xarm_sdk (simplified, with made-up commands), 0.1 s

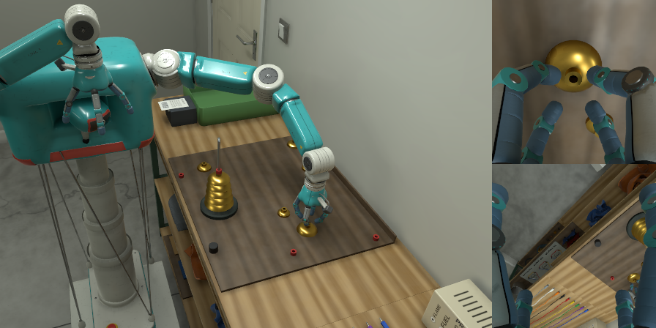R 352 51 454, 0 0 -100, 0 100 0, 126, tips 0 -73 123, 72 0 123, 0 72 123, -72 0 123. L 462 600 63, 0 0 -100, 72 -69 0, 35, tips 0 24 123, 24 0 123, 0 -24 123, -24 0 124. Base. Camera 1325 52 998, -75 29 -60, 34 94 3
right.set_servo_cartesian([351.9, 51.1, 453.5, -180.0, -0.1, 179.9])
right.set_gripper_position(850)
right.move_thumb(0.0, -72.6, 123.2)
right.move_index(72.4, 0.0, 123.3)
right.move_middle(0.0, 72.4, 123.3)
right.move_ring(-72.4, 0.0, 123.3)
left.set_servo_cartesian([461.6, 600.4, 62.7, 179.9, 0.2, 46.1])
left.set_gripper_position(236)
left.move_thumb(0.0, 24.1, 123.5)
left.move_index(24.2, 0.0, 123.0)
left.move_middle(0.0, -24.3, 123.0)
left.move_ring(-24.3, 0.0, 123.6)
base.move(0.0, 0.0, 0.0)

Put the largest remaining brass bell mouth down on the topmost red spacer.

right.set_servo_cartesian([351.7, 51.1, 453.5, -180.0, -0.1, 179.9])
right.move_thumb(0.0, -72.5, 123.2)
right.move_middle(0.0, 72.3, 123.3)
left.set_servo_cartesian([461.4, 600.5, 61.9, 179.9, 0.1, 46.1])
left.set_gripper_position(237)
left.move_thumb(0.0, 24.2, 123.5)
left.move_index(24.3, 0.0, 123.0)
left.move_middle(0.0, -24.4, 122.9)
left.move_ring(-24.4, 0.0, 123.5)
base.move(-0.1, 0.0, 0.0)
